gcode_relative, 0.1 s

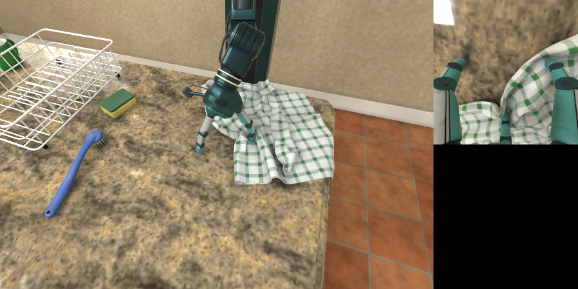R 594 102 16, 3 -1 -100, -90 43 -3, 148, tips 0 -84 152, 73 42 153, -73 42 152. Camera 988 247 498, -57 -24 -79, -34 94 -4

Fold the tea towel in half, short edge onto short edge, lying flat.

G91 G1 X1.1 Y-4.9 Z-0.3 A0.4 B0.3 C-2.8 S147.8
